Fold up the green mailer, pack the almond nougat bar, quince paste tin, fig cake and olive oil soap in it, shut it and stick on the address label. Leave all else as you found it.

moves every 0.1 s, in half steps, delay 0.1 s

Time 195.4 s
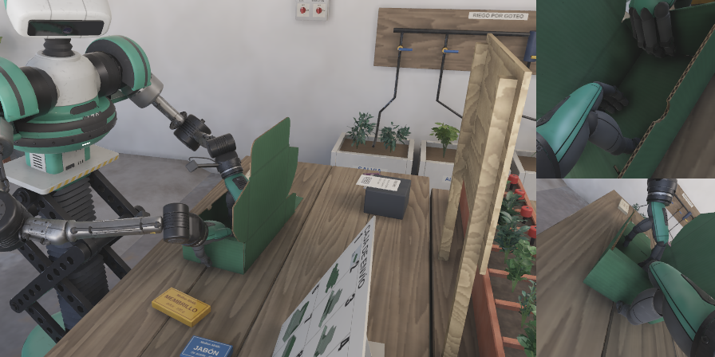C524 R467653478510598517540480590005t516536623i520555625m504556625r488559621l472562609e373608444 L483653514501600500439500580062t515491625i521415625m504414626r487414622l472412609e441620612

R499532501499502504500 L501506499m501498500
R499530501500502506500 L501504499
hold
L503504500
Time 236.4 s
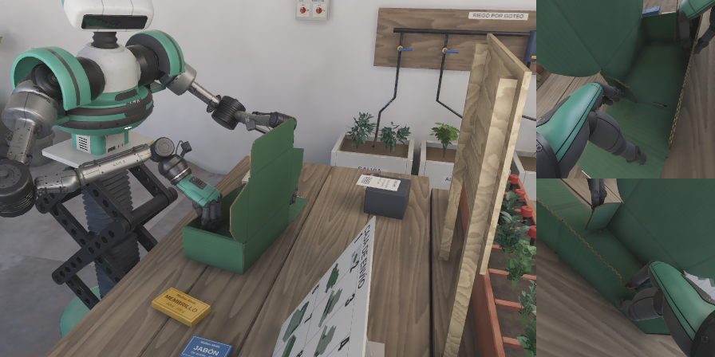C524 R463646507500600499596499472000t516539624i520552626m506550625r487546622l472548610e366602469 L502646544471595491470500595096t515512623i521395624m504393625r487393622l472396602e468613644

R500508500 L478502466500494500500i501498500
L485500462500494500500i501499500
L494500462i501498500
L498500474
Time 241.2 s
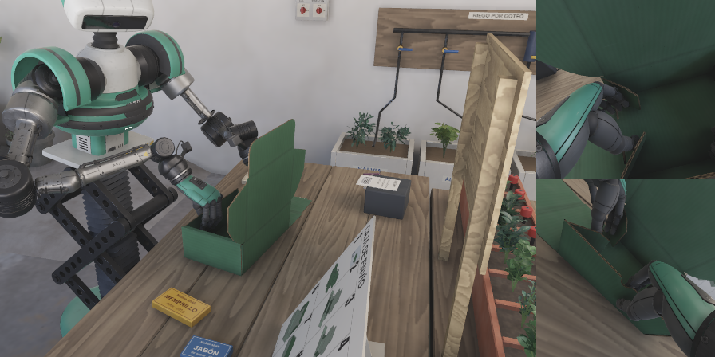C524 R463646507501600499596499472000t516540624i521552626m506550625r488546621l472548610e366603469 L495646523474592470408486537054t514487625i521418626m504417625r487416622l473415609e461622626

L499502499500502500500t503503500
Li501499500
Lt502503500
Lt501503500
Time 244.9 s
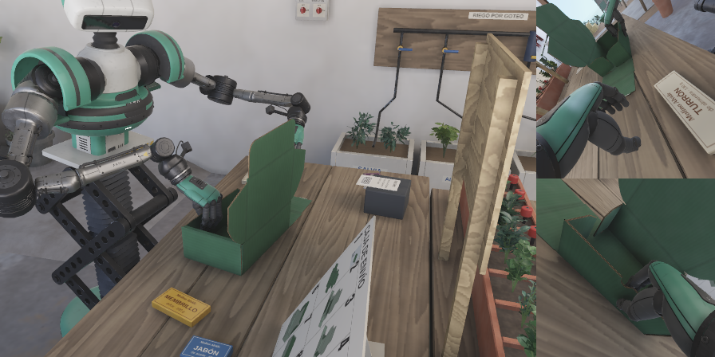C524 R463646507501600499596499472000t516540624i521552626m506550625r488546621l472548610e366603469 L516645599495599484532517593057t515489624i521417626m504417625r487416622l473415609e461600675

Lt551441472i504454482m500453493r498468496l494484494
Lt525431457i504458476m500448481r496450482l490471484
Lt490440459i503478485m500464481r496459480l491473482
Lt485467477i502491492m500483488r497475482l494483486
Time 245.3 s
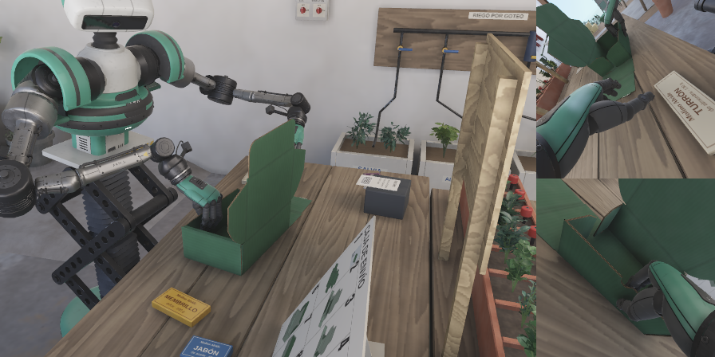C524 R463646507501600499596499472000t516540624i521552626m506550625r488546621l472548610e366603469 L516645599495599484532517593051t572443607i524376613m504378624r486392620l469403605e461600675

Lt491488491i501494494m500492492r499489490l497493493
Lt494496499m500494494l498495495
R500504500501500504500 L501508499499500501500m500495495
R503492497506500509500 L503526500493500504500t496498500l500498498
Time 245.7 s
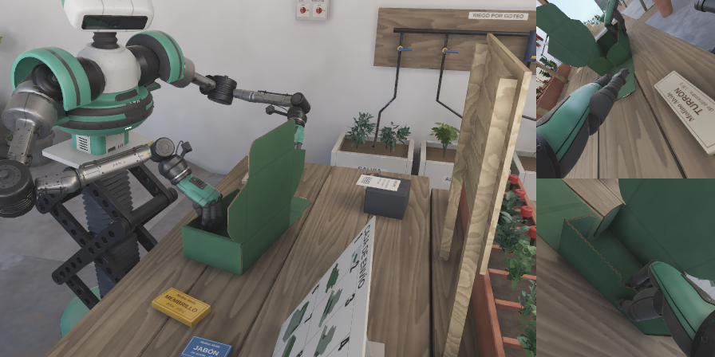C524 R463646507501600499596499472000t516540624i521552626m506550625r488546621l472548610e366603469 L516645599495599484532517593030t560398575i527357598m504349604r482356598l460379587e461600675

R507480496507500513500 L501544501487500504500
R509470494508500514500 L503550503487500504500l500500499
R509468494508498517500 L501550501487500504500
R510472493508500517500 L497550497487500504500t501500500
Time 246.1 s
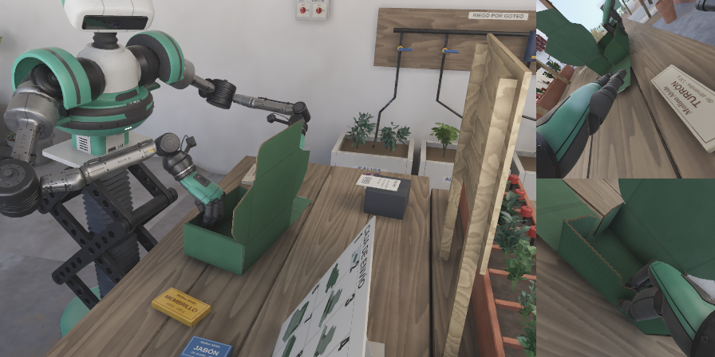C524 R464644507494600503596506472000t516540624i521552626m506550625r488546621l472548610e370602469 L516651599493597478532523592030t556396575i527357597m504347602r482355598l460377585e460604673

R511476495508500514500 L494552494489500503500
R513478493508500514500 L497550494489500503500t501500500
R511480495507500513500 L499542496491500503500t497499500l500500501
R506488497503500509500 L499524499
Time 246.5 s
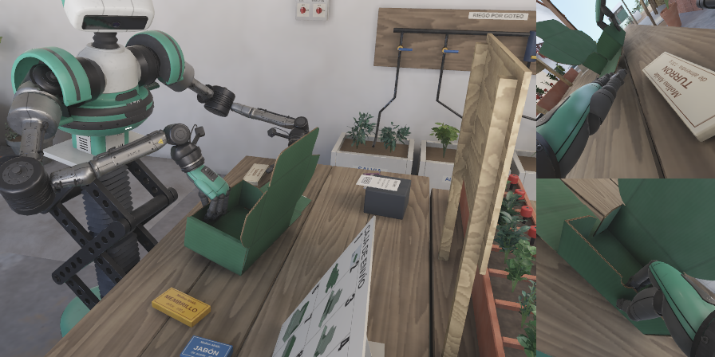C524 R465638506483598509594518473000t516540624i521552626m506550625r488546621l472548610e376601469 L516661598490595469531532589030t557397574i527357597m504347602r482355598l460377584e459609669

Lt499500500
L499500501500500500500t501500500m500502503
R500500500 L500500500m500503503l500500499
Lm501503504
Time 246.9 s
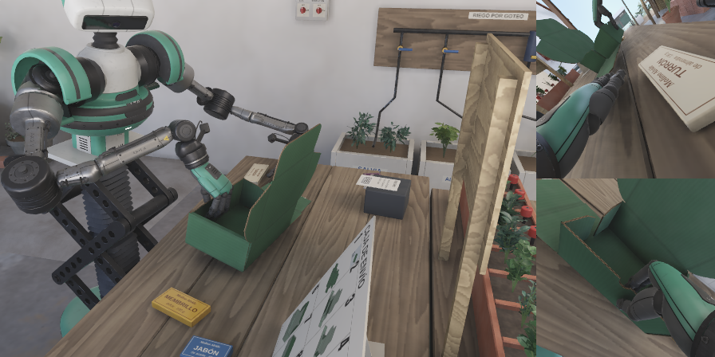C524 R466636505478597511593524473000t516540624i521552626m506550625r488546621l472548610e378601469 L515665597489593466531536588030t555396574i527357597m504344599r482355598l460377585e459611668

Ll500500499
Lm501503504
Rt499533482i498477488
L501500501m500504504
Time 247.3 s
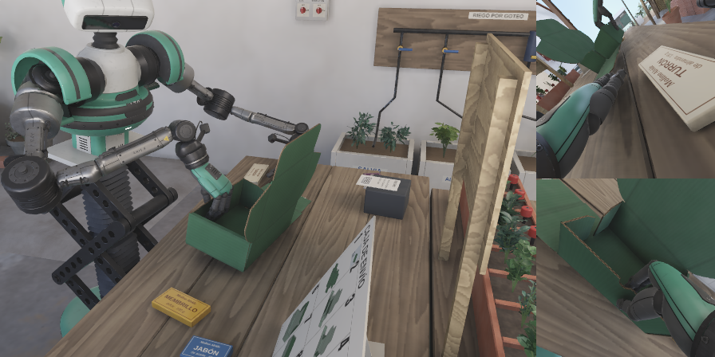C524 R466636505478597511593524473000t516539624i521552626m506550625r488546621l472548610e378601469 L515665597489593466530536588030t556396574i527357597m504345600r482355598l460377585e459611667

Ll500500501
R500500500501500501500 Lm500501501
Lm500498498
hold
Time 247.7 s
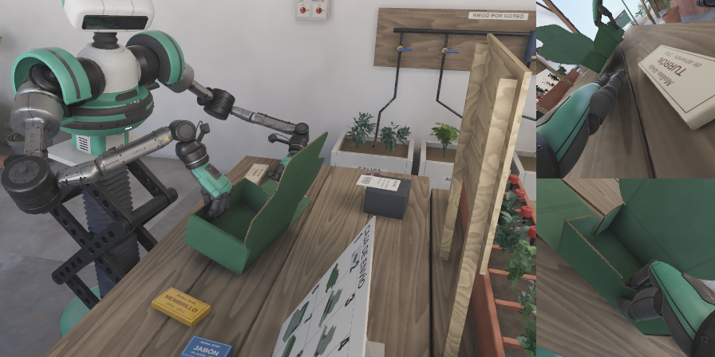C524 R466636505478597511593524473000t516539624i521552626m506549625r488546621l472548610e378601469 L516666598489593466530536588028t556396574i527357597m505349604r482355598l460377585e459611667

hold
L496504496501500499500m500499499
L493512490504500499500
L488512479
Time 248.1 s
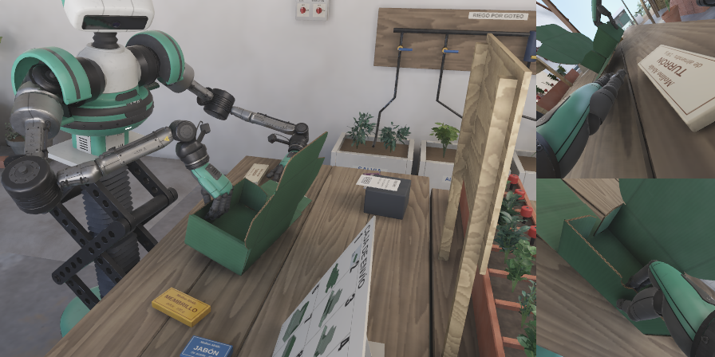C524 R466636505478597512593524473000t516539624i521552626m506549625r488546621l472548610e378601469 L515666597489594467531535589029t555396574i527357597m505346602r482355598l460377586e459611667

L486506469500500500500
L485502464
L486502466499498501500
L485502464
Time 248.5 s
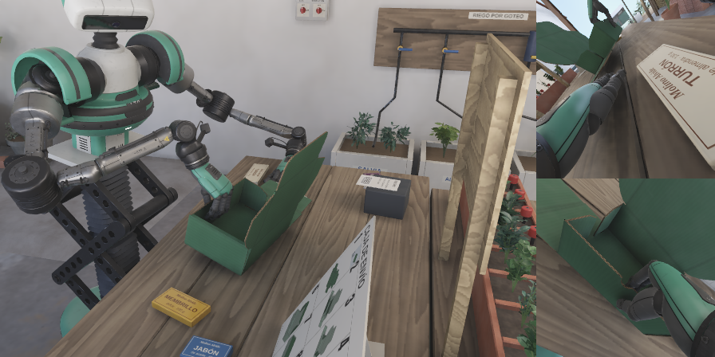C524 R466636505478597512593524473000t516539624i521552626m506549625r488546621l472548610e378601469 L513668591489594467531534589030t555396574i527357597m505346602r482355598l460377586e458613666

R499500501499500499500 L487502463497498500500e500504494
R494508503496500493500e485494495 L491494473
R489520505492500486500 L497484489497500500500
R483528508489500480500 L501480496496500501500
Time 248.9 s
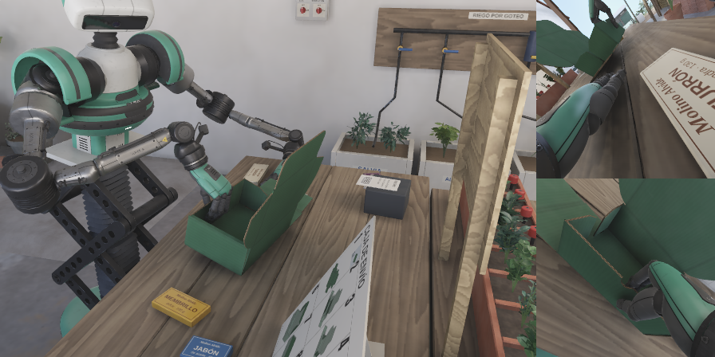C524 R466637505480597510594522473000t516539624i521552626m506549625r488546621l472548610e377600469 L510668585489594466529535589030t555396574i527357597m505346602r483355598l460377586e458613665

R483534511489500480500 L501480496
R486538511489500480500 L501480496496500501500
R489538508489498480500 L503480497
R491528506493498487500 L501486499
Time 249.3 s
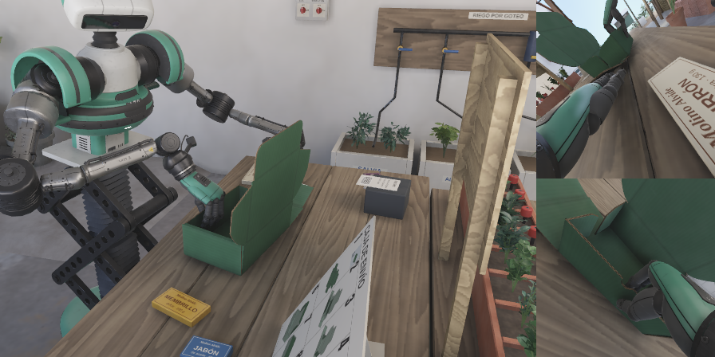C524 R463645507496600501596504472000t516539624i521552626m506549625r488546621l472548610e369602469 L511663584488592464529538588029t555396574i527357597m505347602r483355598l460377586e458613665

R494512503497500494500 Lm500499498
hold
hold
L500498500m499499498
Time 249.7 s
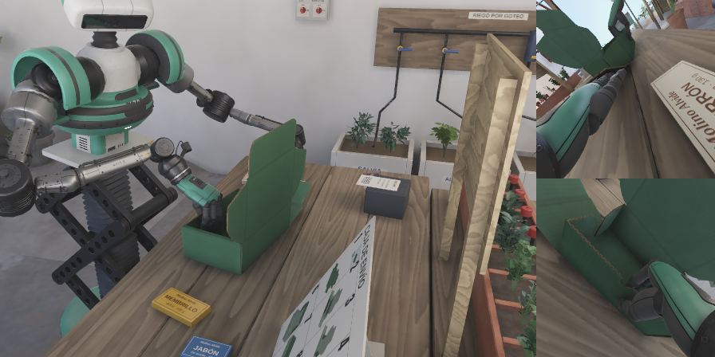C524 R463646507501600499596498472000t516539624i521552626m506549625r488546620l472548610e366602469 L511662583488592464529538588029t555396574i527357597m505347602r483355598l460377586e458612665

Lm499499499
L500494494497500500500m499500500
Rr501498500 L497482483493500501500
L495470472491502503500m500499499
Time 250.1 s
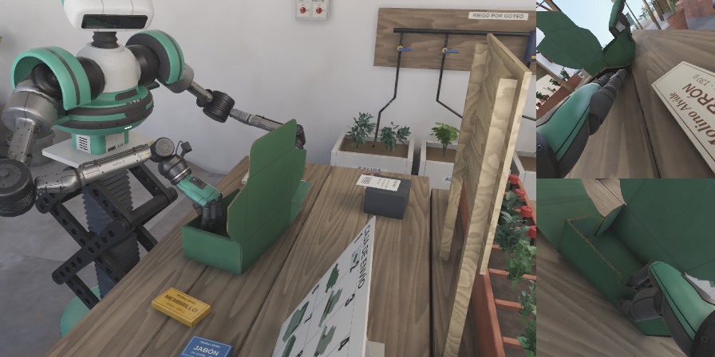C524 R463646507501600499596498472000t516539624i521552626m506549625r488546620l472548610e366602469 L511661583488592462529539587029t555396574i527357597m504348603r483355598l460377586e458613665

L492464469491502503500
L491464467493502504500
L492464469493504504500
L494464467491504503500m499498498
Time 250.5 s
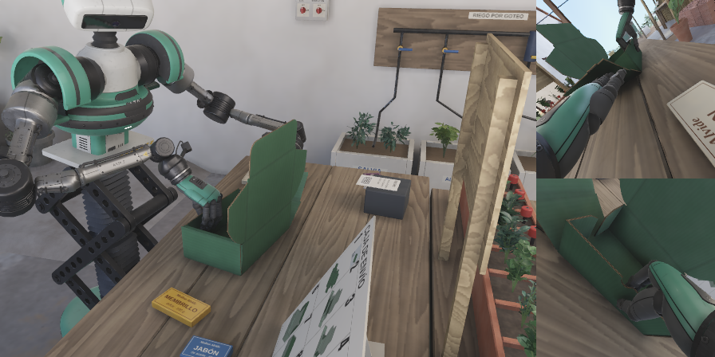C524 R463646507501600499596498472000t516539624i521552626m506549625r488546621l472548610e366602469 L509655577486590458529544585029t555396574i527357597m505348603r483355598l460377586e459613663

L494466465493504501500m499497497
L492468463496504501500
L491472462496506501500
L491474459494506503500m500498498
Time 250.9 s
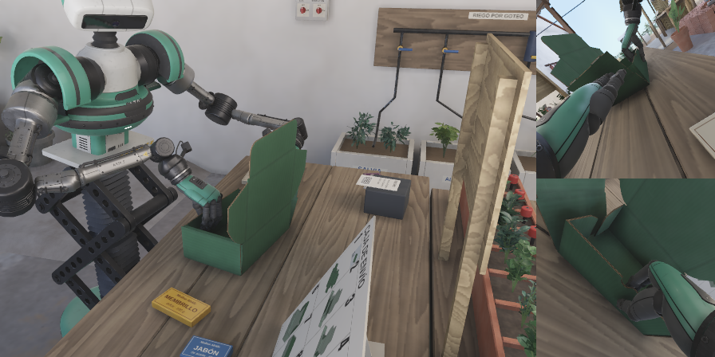C524 R463646507501600499596498472000t516539624i521552626m506549625r488546621l472548610e366602469 L507647569483587455532549581030t555396574i527357597m504346602r483355598l460377586e461614660

L492476457494506503500m500498497
L492478457496506501500m500499498
L489482457496508501500m500502502
L488484456494508503500m500498497
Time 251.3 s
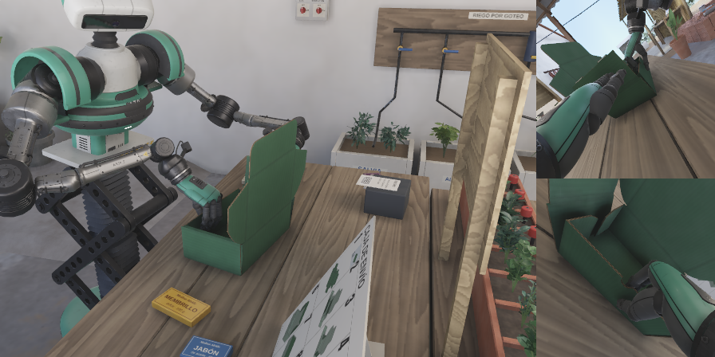C524 R463646507501600499596498472000t516539624i521552626m506549625r488546621l472548610e366602469 L506643561480586452534552578029t555396574i527357597m504347602r483355598l460377586e463614654

L490486455494506503500
L492488460496506501500m500496493
Lm500496493
L499498493499500501500
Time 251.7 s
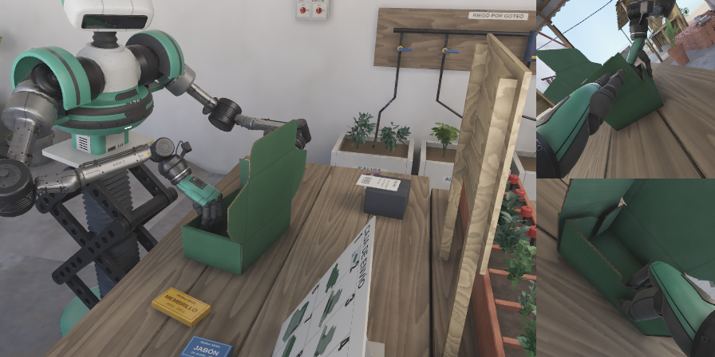C524 R463646507501600499596498472000t516539624i521552626m506549625r488546621l472548610e366602469 L503640551476583450538555574029t555396574i527357597m504348604r483355598l460377586e465615647

Lm499496493
L500500500m499497493
Lt502501500i500501500m500500499
Lt516514508i498507508m500506506r500501501
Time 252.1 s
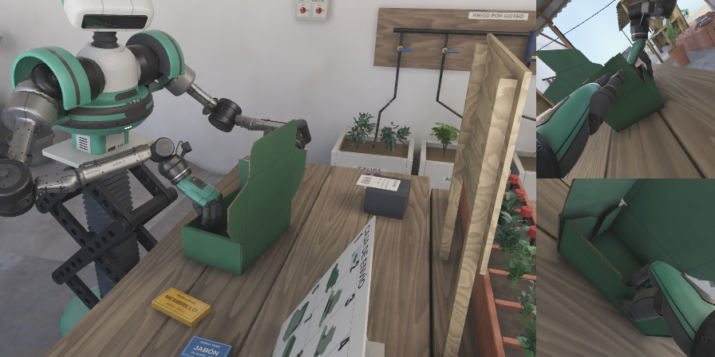C524 R463646507501600499596498472000t516539624i521552626m506549625r488546621l472548610e366602469 L503640551475583450537556574030t555396574i527357597m504345600r483355598l460377586e465615647

Lt523541526i497518517m500513513r501508508l501502502
Lt506570542i496526521m500531521r503516514l504505506
Lt465587542i496525517m500535517r504528519l508510511
Lt445575524i497519510m500530510r504527515l510517514
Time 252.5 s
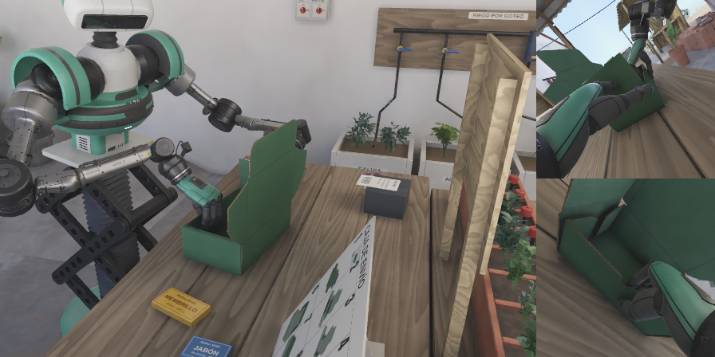C524 R463646507501600499596498472000t516539624i521552626m506549625r488546621l472548610e366602469 L503640551475583450537556574060t574449609i523379617m504369619r485368609l463381590e465615647

Lt452546506i499511505m500518504r502520509l507512510
Lt475522497m500511502
Lt489509497l501502502
Li500501500m500501500
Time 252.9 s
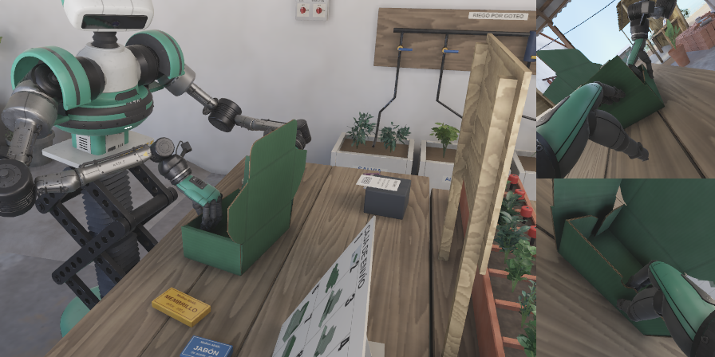C524 R463646507501600499596498472000t516539624i521552626m506549625r488546621l472548610e366602469 L503640551475583450537556574096t520509624i521394624m504394625r487392621l471395602e465615647

L499496496t498492501i500504501m500503500r500505500l501503501
L496486487496502501500t499485502i500509501m500509500r500510500l501507504
L495478480494502503500t499490501i500513501m500512500r500511500l501507504
L495474477493502504500t500494500i500511500m500510500r500511500e507498490
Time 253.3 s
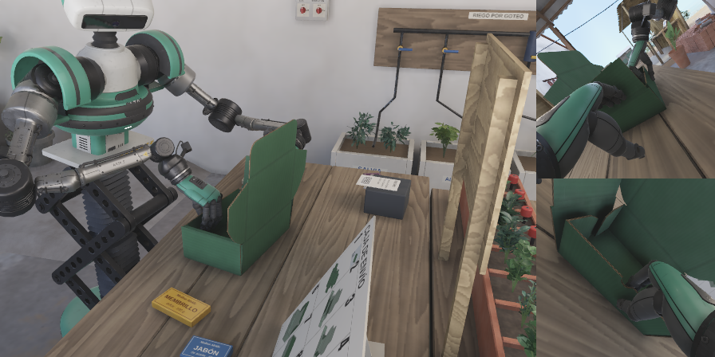C524 R463646507501600499596498472000t516539624i521552626m506549625r488546621l472548610e366602469 L502638550474582449538557573084t515501624i521402626m504403626r488401622l472401605e465615646

L493476476493502504500t500496500i500504500r500504500l500503501
L493482473490502504500m500501500r500504500l500504502
L492486472489502505500i500501500
L491488470489502505500
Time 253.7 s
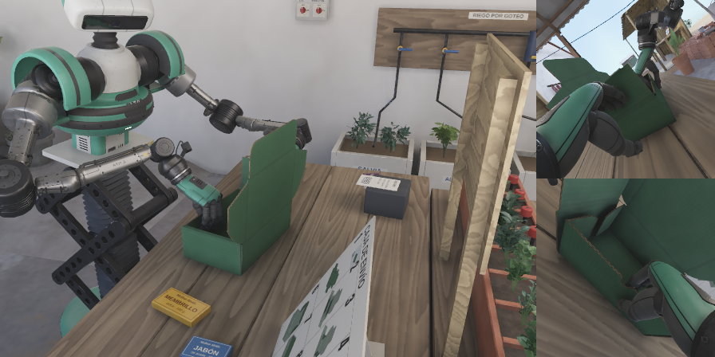C524 R463646507501600499596498472000t516539624i521552626m506549625r488546621l472548610e366602469 L501634544471578444537563569072t515496624i521410626m504410625r488408622l473408608e466615643

L492490469489502505500
L491496467489502505500
L491500467489502505500
L489504466490502507500i500497500
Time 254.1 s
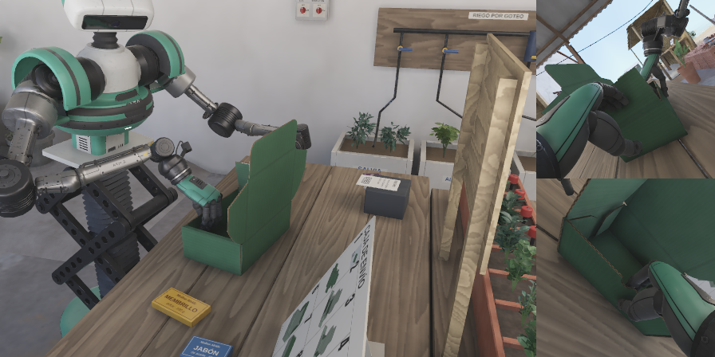C524 R463646507501600499596498472000t516539624i521552626m506549625r488546621l472548610e366602469 L499632538467572439535570563070t515496625i521413626m504410625r488409622l473408608e466617638

L489508466490502507500
L489514469493502504500
L486520471i499497499
L486522474503500497500i500499500m499499500
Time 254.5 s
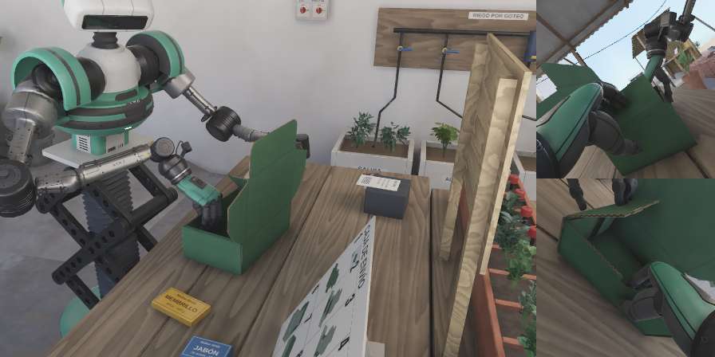C524 R463646507501600499596498472000t516539624i521552626m506549625r488546621l472548610e366602469 L497633532463566435533575557071t515496625i521410626m504411625r488409622l473408608e465619631

L486522477507500496500i500501500
L490518481514500492500
L492514486519500490500
L495510489520500489500m500500501
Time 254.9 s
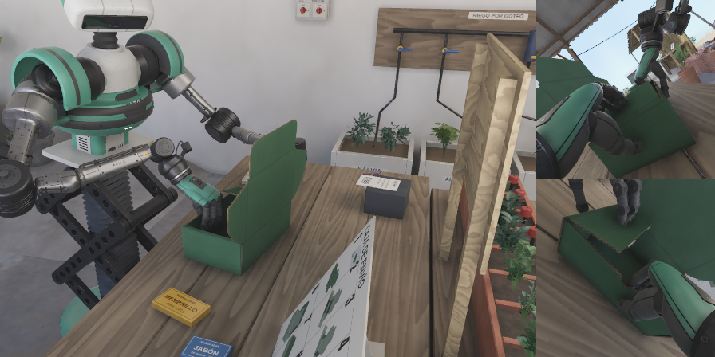C524 R463646507501600499596498472000t516540624i521552626m506549625r488546621l472548610e366602469 L494637527466572439536570562071t515496625i521410625m504410625r488409622l473408608e464619629

L493508490520500489500
L495506489521500488500
L496506490521500488500e518482505
L496504493520500489500m501501500
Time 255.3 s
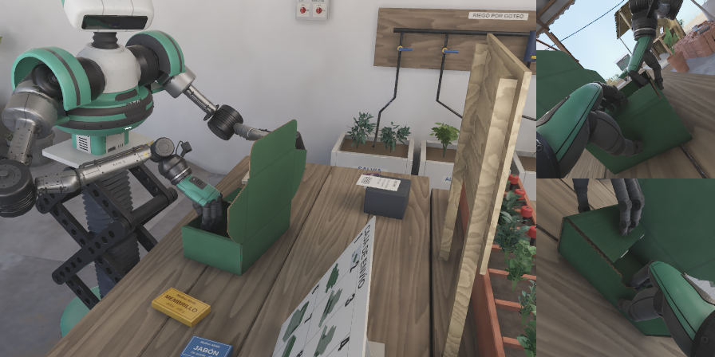C524 R463646507501600499596498472000t516540624i521552626m506549625r488546621l472548610e366602469 L493639526472582450541557571071t515496625i521410625m504410626r488409622l473408608e467617629

L496504493520500489500
L494504491520500489500
L496504493517500489500
L499502496
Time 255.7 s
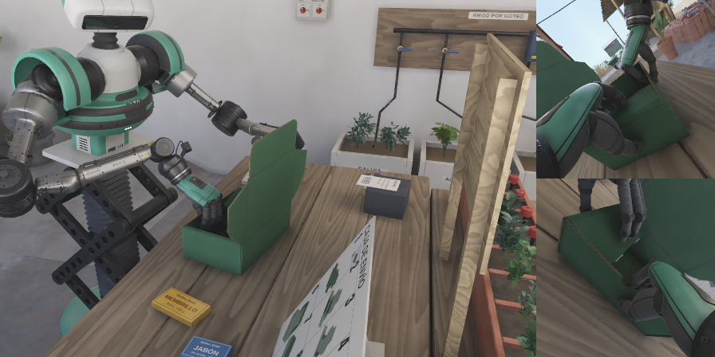C524 R463646507501600499596498472000t516540624i521552626m506549625r488546621l472548610e366603469 L493640525479590462545543578071t515496625i521410625m504410626r488409622l473408608e470613629

hold
hold
L501506501513500493500t500499500r500501500l500503501
L501512504526500486500t500493500r500507500l500509501
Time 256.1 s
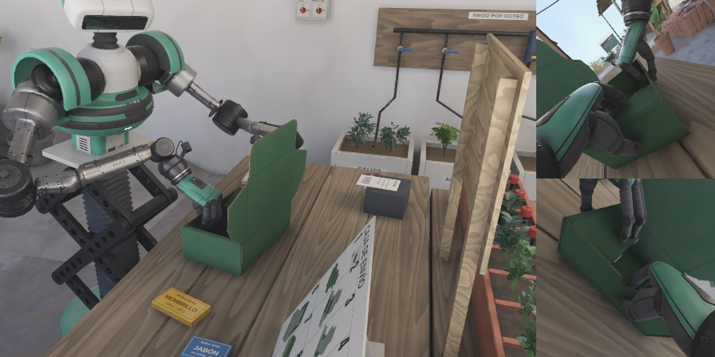C524 R463646507501600499596498472000t516540624i521552626m506549625r488546621l472548610e366603469 L493641525481592465546540579071t515496625i521410625m505410626r488410622l472408608e471612628

L503516506531500484500t500489500r500512500l500513501
L503518506533500482500t500489500r500512500l500511500
L504518504533500482500t500490500r500499500l500510500
L504516504530498482500t500491500l500504500
